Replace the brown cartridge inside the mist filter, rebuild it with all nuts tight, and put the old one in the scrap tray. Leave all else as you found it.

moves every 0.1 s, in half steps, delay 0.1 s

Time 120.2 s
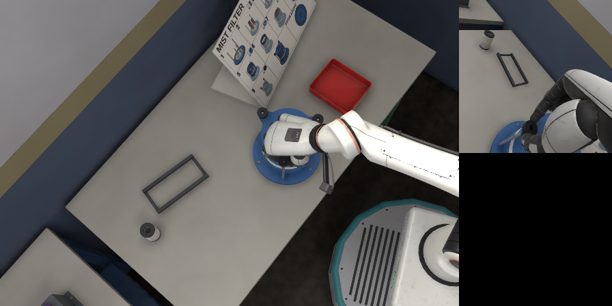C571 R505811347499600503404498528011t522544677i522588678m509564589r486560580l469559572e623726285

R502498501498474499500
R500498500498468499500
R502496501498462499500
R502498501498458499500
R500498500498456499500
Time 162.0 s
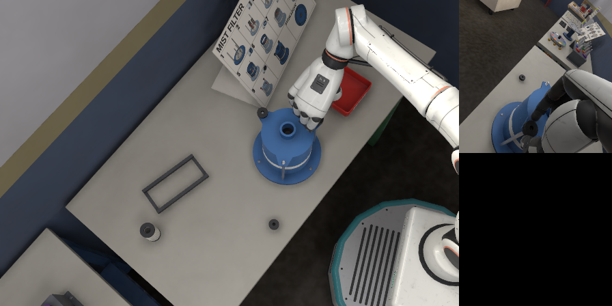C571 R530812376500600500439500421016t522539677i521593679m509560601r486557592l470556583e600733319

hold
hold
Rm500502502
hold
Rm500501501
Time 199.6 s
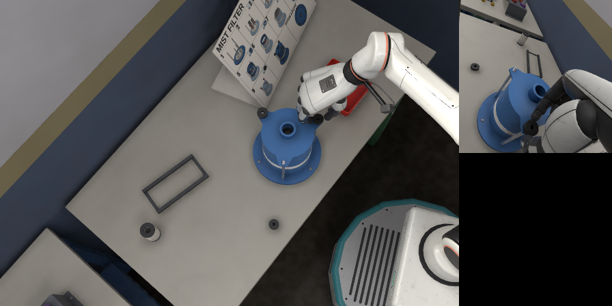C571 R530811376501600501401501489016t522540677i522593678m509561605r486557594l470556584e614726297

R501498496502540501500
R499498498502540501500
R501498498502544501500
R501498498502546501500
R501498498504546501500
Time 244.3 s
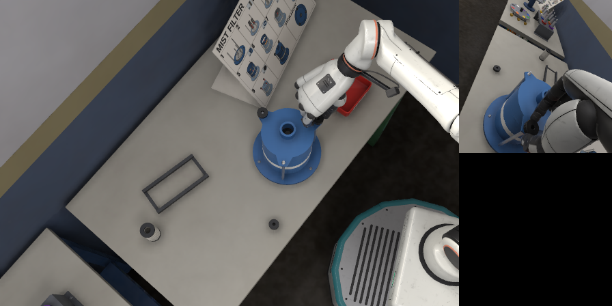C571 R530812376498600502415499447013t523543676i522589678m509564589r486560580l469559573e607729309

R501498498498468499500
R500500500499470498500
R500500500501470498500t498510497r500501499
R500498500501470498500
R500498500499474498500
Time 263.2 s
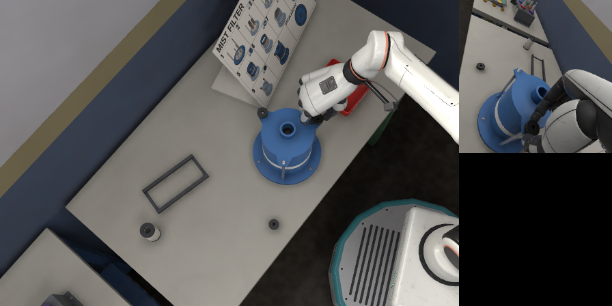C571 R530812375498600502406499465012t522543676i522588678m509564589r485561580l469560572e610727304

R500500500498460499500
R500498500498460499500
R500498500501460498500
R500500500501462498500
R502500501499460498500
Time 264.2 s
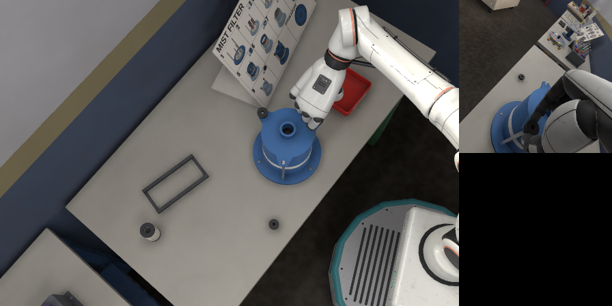C571 R530812376498600501439500421012t522543676i522588678m509564589r485561580l469560572e601732318

hold
R501498498
hold
R501496498
hold
hold
R501498498
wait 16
Rt500506499i501495499
Rt500501500i500499500
Rt500499500i500501500
Rt500499500i500501500
Rt500498500i500502500
hold
hold
Rm500500501r500500501l500500501
Ri500501500m500501505r500500504l500500504
Rt499500500i499502500m500500507r500498505l501497507
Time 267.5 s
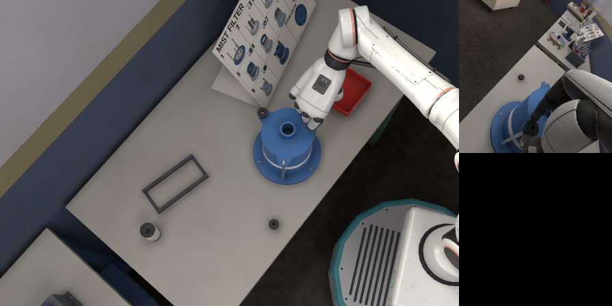C571 R530812376498600502439500421017t522540677i522591678m509564590r485561580l469560573e601732318

Rm499498511r500497510l501498504
Rl501497507
Rm499501505r500501505
Rm500500503r500500503l501498504
Rm500500503r500500502l501500502
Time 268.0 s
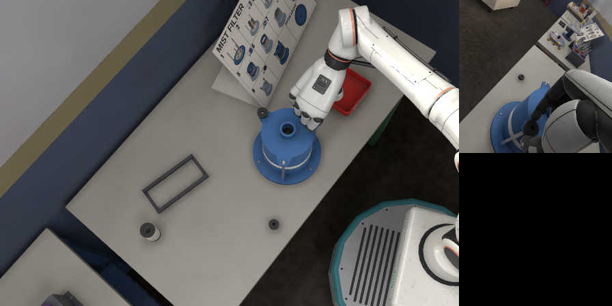C571 R530812376498600502439500421018t522539677i521594678m509562601r486559591l469556583e601732318

Rm500500503l501500502
Rm500500503r500499502
Rr500499501
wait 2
R502500499500506500500
R502500499500522500500
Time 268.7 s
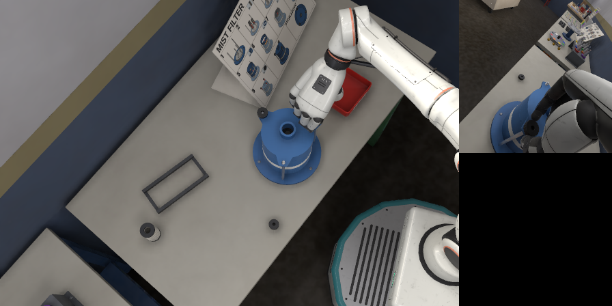C571 R530812376498600502437500422017t522539677i521594678m509561605r486557594l470555585e601732317

R502498499500536500500
R501496498499540502500
R501498498501540502500
R502498499501538502500
R502498499501538502500
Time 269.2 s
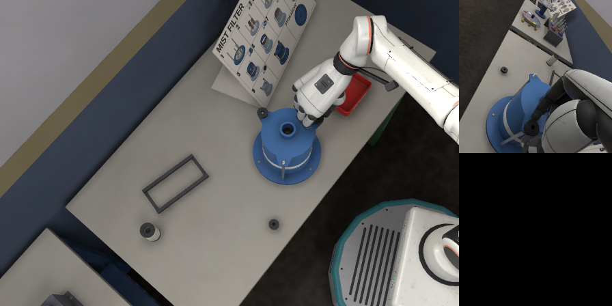C571 R530812376499600501414500449017t521540677i521594678m509561605r486557594l470555585e607729309

R502498499501540502500
R501498498499540502500
R501498498499540502500
R502498499502540501500
R503498497502538501500
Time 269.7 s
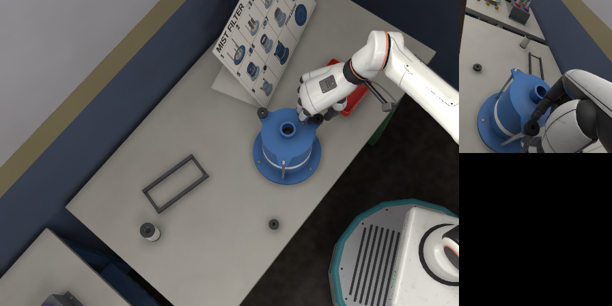C571 R530812376499600501401499485017t521540677i521594678m509561605r486557594l470555585e613726299

R501498496502538501500
R501498498502540501500
R501498498502530501500
R501498498501514502500
R500498500
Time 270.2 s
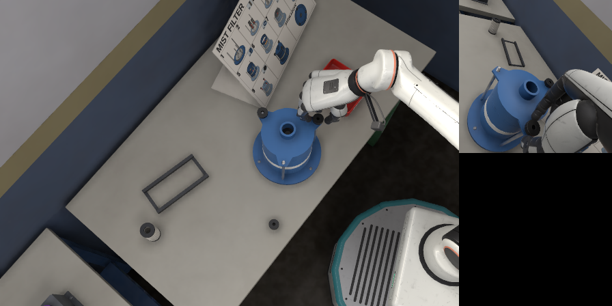C571 R530812375499600501401498514017t521540677i521594678m509561605r486557594l470555585e617726291

R500498500502500501500
hold
R500500500
hold
hold
hold
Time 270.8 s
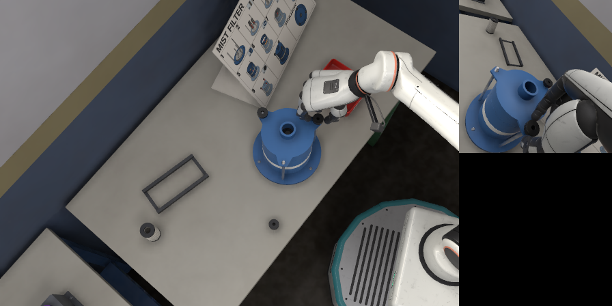C571 R530812375498600502401498514017t521540677i521594678m509561605r486557594l470555585e618726290

Rt500505500i501495500
hold
Rt500505500i501495500
Rt500499500i500495500
Rt500504499i500496499m500500499l500500499
Rt500508498i500493498m500500496r500501497l500501497
Rt501511497i501492497m500499495r500500496l501500496
Rt500507498i500496498m500500495r500500496l501501496
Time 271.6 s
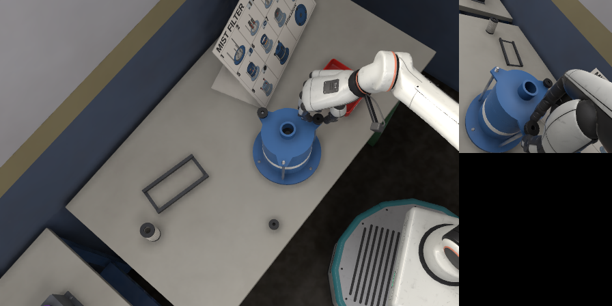C571 R530812375498600502401498514012t521542677i522589678m509562603r486558592l470556583e618726290

Rm500500495r500500496l501501496
Rm500500495r500500496
Rm500500496r500501496l500501497
Rm500500496r500501496l500501497
hold
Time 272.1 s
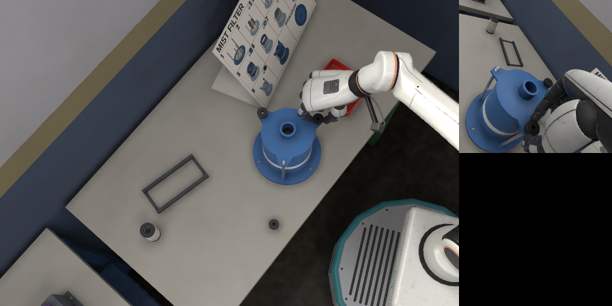C571 R530812375498600502401498514012t521542677i522589678m509562596r486558586l470557577e618726290

Rm500501498r500502498
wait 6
Rt501507499i501494499m500500499r499500499l500500499
Rr499501498
Rm500500498l500501498
hold
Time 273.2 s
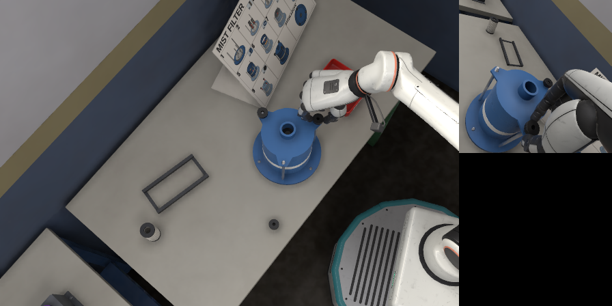C571 R530812375498600502401498514012t521542677i522589678m510563592r485560582l469559574e618726290

hold
hold
R500498500500492500500
R500498500500474500500
R500500500500464500500t501508498m500501499r500500499
R500500500500462500500t500509498i501493498
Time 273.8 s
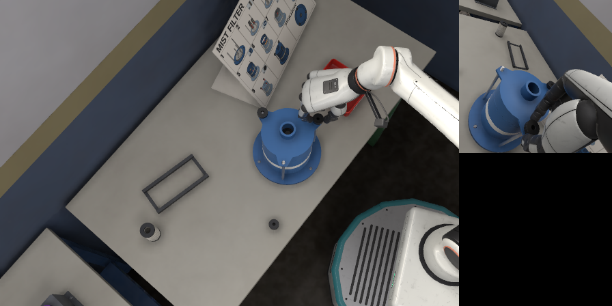C571 R530812375498600502400498498012t523543677i522589678m510563591r485560581l469559574e615726294

R501498498501460498500t499510497i501491498m500501499r500501498l500500499
R500498500501460498500m500500499
R500500500498460499500t499510497
R500500500498460499500
R500498500499460498500
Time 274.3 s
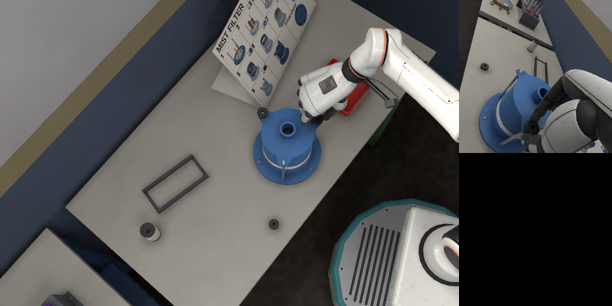C571 R530812376498600502408499461012t523543677i522588678m510564590r486561580l468559573e610728305

R500498500499460498500
R502500501500460500500
R502500501500460500500
R500500500499460498500
R500500500499460496500
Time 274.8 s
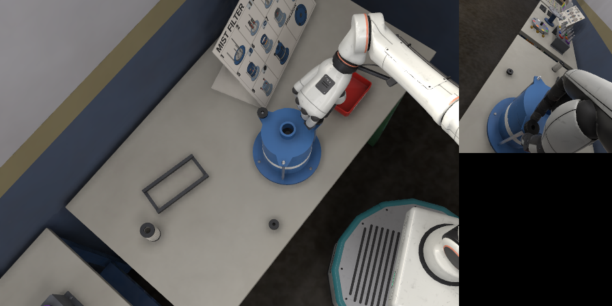C571 R531812376497600502429499430012t523543676i522589678m510564590r486561580l468559573e603731315

R500500500499472498500
Rt498509498i502490497
hold
hold
R501498498500500500500
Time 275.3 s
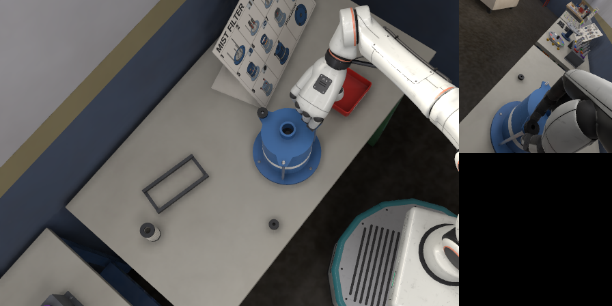C571 R530812376498600501438499421012t522543677i522588678m510564590r486561580l468559573e601732318

hold
R502496499
hold
hold
R501498498
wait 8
Rt501511498i501492498
hold
hold
hold
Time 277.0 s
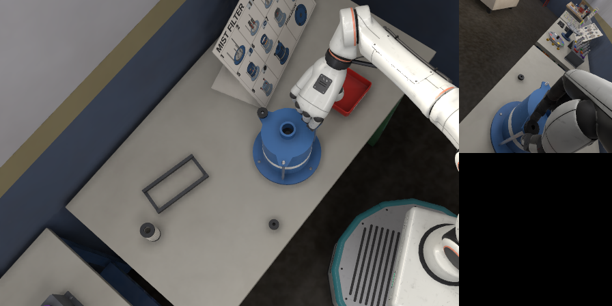C571 R531812376498600501438499421014t522541677i522590678m510564590r486561580l468559573e601732318

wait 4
Rt500506499i501495499
Rt500501500i500499500
Rt500499500i500501500
Rt500499500i500502500
Rt500498500i500502500
Rt500498500i500503500
Rt500497500
Rm500500502r500499501l500499501
Rt500499499m500499508r500499502l501497504
Ri499500500m499497510r500497509l501498504
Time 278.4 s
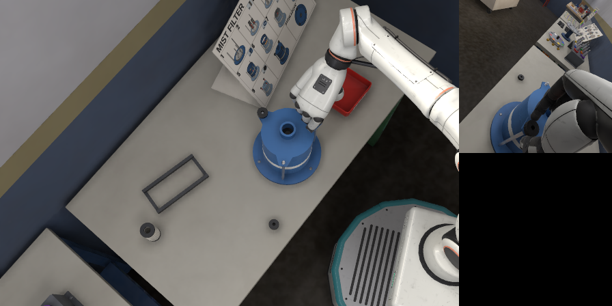C571 R530812376497600501438499421019t522538677i522593678m510563592r486560581l468558574e601732318

Rt499501500i499500500m499500507r500497507l501498508
Rt499501500m499501505r500496506l501499506
Rm500502505r500498504l501499505
Rm500500503r500500503
Rm500500503r500500503l501500503
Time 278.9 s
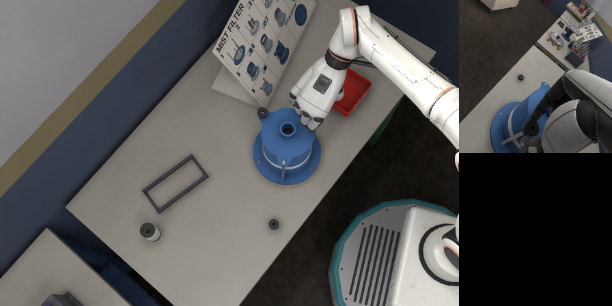C571 R530812376498600501438499421018t521539677i522594678m509563603r486556591l470555583e601732318

Rm500500502r500501502
Rm500500502r500501502
Rm500500502r500501502
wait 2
R502498499500508500500
R502498499500524500500
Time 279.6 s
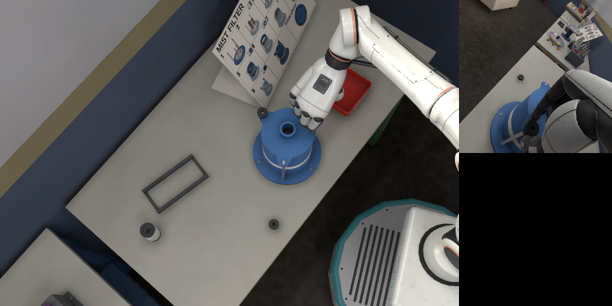C571 R530812376498600501436499423017t521539677i522594678m509562605r486557594l470555585e601732317

R502498499500536500500
R501498498499538502500
R501498498501538502500
R502498499501540502500
R502498499501540502500
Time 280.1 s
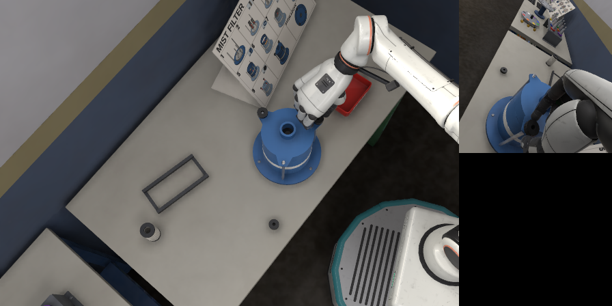C571 R530812376498600501413499450017t521539677i521594678m509562605r486557594l470555585e607729309

R502498499501538502500
R501498498502538501500
R501498498502540501500
R501498498501540502500
R501498498501538502500
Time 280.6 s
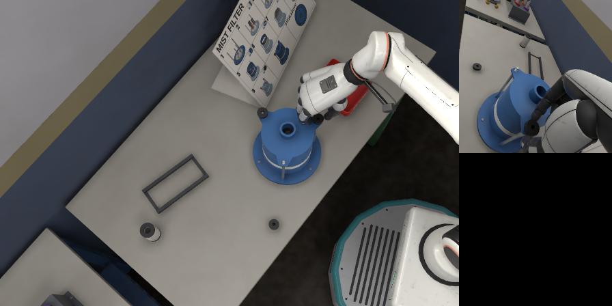C571 R530812376498600501401499485017t521539677i521594678m509562605r486557594l470555585e613726298

R501498498499538502500
R501498498502538501500
R501498498502532501500
R501498498
R502498501502504501500
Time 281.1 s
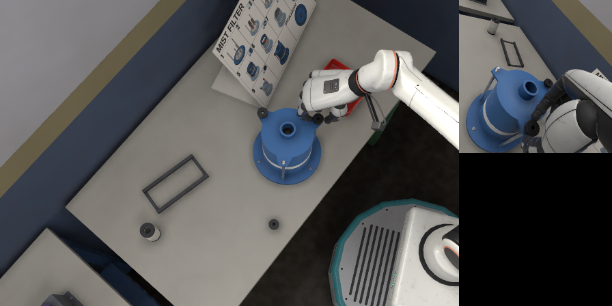C571 R530812375498600501401498514017t521539677i521594678m509562605r486557594l470555585e618726290

hold
hold
R499500498
hold
hold
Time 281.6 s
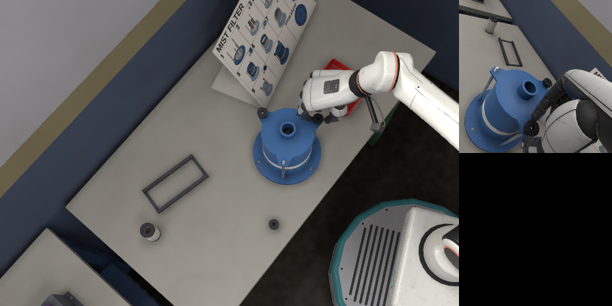C571 R530812375498600502401498514017t521539677i521594678m509562605r486557594l470555585e618726290

hold
Rt500505500i500494500
hold
Rt500505500i500494500
Rt500501499i500498499
Rt500505498i501494498m500500499r500500499l500500499
Rt501509497i502491497m500499495r500500496l500500496
Rt501511497i502489497l501500496
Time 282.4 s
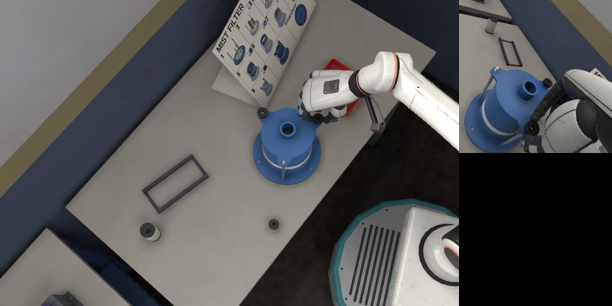C571 R530812375498600502401498514011t521543676i522588678m509562604r486557593l470555584e618726290

Rt501510498m500500495r500500496l501501496
Rm500500495r500500496l501501496
Rr500500496
Rm500500496r500501496l500501497
Rm500500496r500501496l500501497
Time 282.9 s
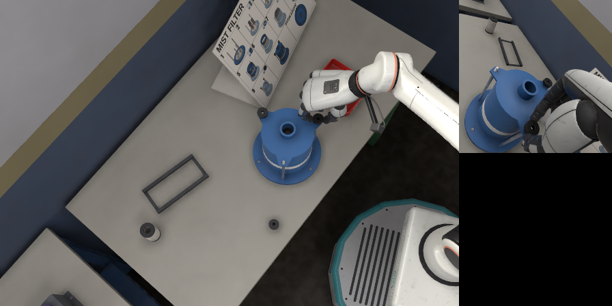C571 R530812375498600502401498514011t522543676i522588678m509562597r486557586l470557578e618726290

hold
Rm500500496r500501496l500501497
Rm500500496l500501497
hold
Rm500501498r499502498l500501498
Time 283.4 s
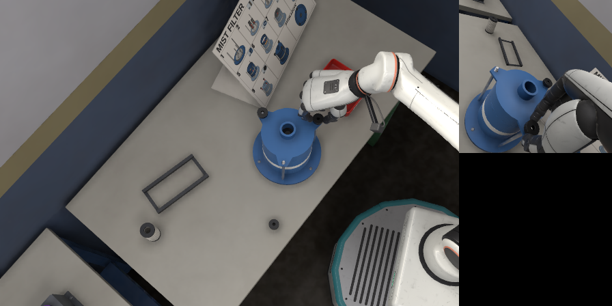C571 R530812375498600502401498514011t522543676i522588678m510562590r486558581l469558573e618726290

hold
hold
Rm500501499r500502499
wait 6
R500498500500492500500
R500498500500476500500
R502498501500466500500
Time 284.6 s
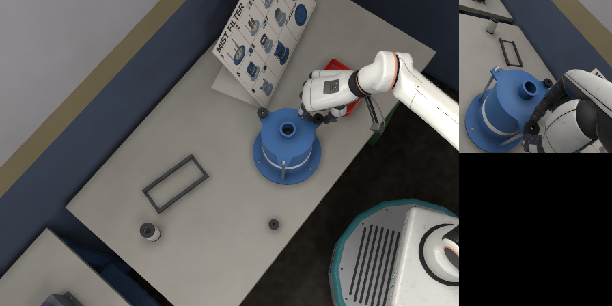C571 R530812375498600502400498510012t522543676i522588678m510564589r486561579l469559572e617726292

R502498501500462500500
R500498500500460500500
R500498500500460500500
R502498501498462499500
R502498501499462498500
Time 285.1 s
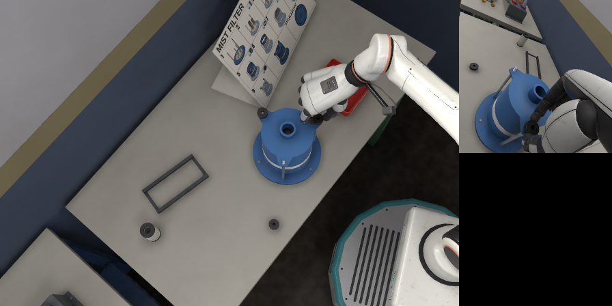C571 R530812376497600503404498473012t522543677i522588678m510564589r486561579l469559572e611727302

R500498500499462498500
R501500498499462498500
R500500500500460500500
R500498500500460500500
R502498501499460498500
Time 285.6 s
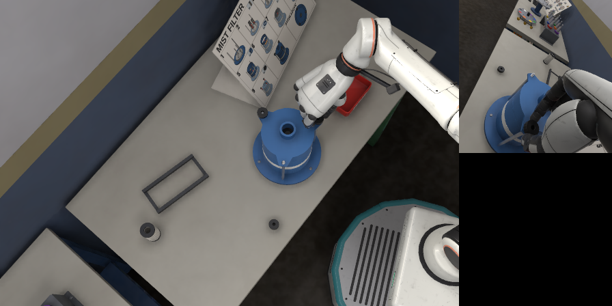C571 R530812376496600502420499440012t523543677i522588678m510564589r486561579l469559572e605730312

R500500500499460498500
R500500500499468498500
R500498500499484498500t498510497
hold
hold
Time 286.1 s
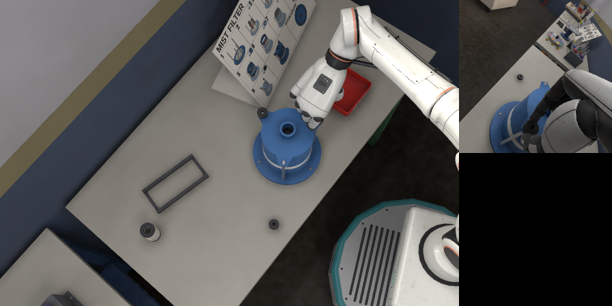C571 R530812376497600501438499421012t523543676i522588678m510564589r486561579l469559572e601732318

R501498498500500500500
hold
hold
R502496501
hold
R501498498
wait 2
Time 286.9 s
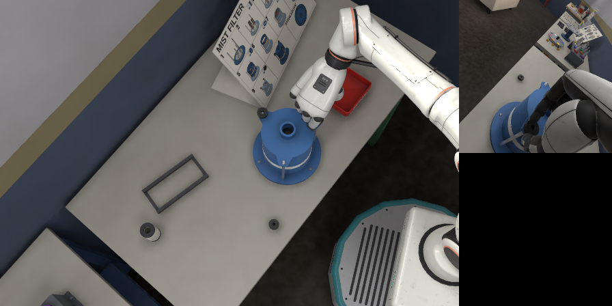C571 R530812376497600501438499421012t522543676i522588678m510564589r486561579l469559572e601732318

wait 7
R500498500t501510498
hold
hold
hold
hold
hold
hold
Rt500507498i501493498
Rt500502500i500498500
Rt500499500i500501500
Rt500499500i500501500
Rt500498500i500502500
Rt500498500i500502500
Rt500497500i500503500
Rt500499500m500500503r500499502l500499502
Ri499502500m500496506r500495505l501497507
Rt499500500m499498512r500499507l500498505
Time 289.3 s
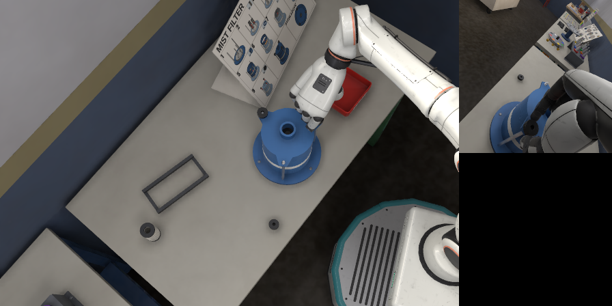C571 R530812376497600501438499421018t522539677i522593678m510564590r486560580l469559573e601733318

Rt499500500m499499506r500499505l501497505
Rm500500504r499502506l501499506
Rm500500503
Rr500501504l500501504
Rm500500503r500500502l500500502
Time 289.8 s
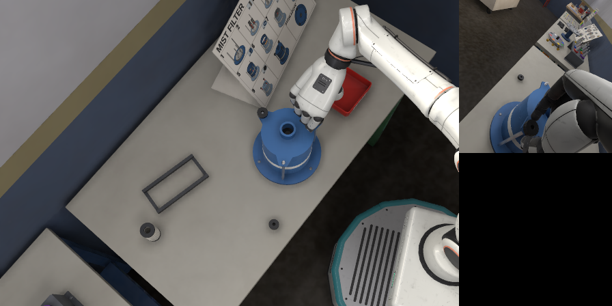C571 R530812376497600501438499421017t521539677i522594678m509561600r485559590l470555582e601733318

Rm500500503r500499502
Rm500500503l501500501
Rr500499501
Rm499501502r500499501
hold
R502500499500504500500r500499501
R502500499500518500500m500501501
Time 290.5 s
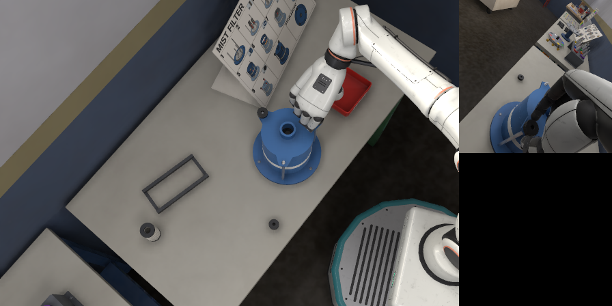C571 R530812376497600501438499422017t521539677i522594678m509561605r486558593l470556584e601732318

R502498499500532500500
R501496496499540502500
R501498496499540502500
R502498499501540502500
R502498499501540502500
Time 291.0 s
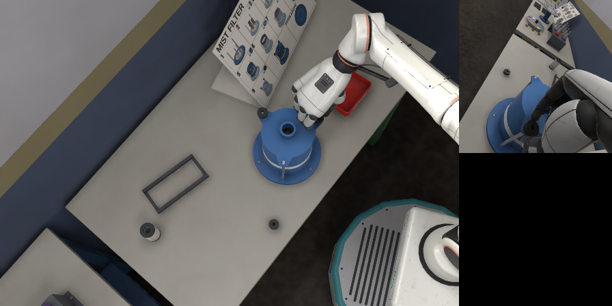C571 R530812376498600500417498445018t521539677i522594678m509562605r486557594l470556584e607729310

R501498496501538502500
R501498498502538501500
R501498498502538501500
R501498498501540502500
R502498499501540502500
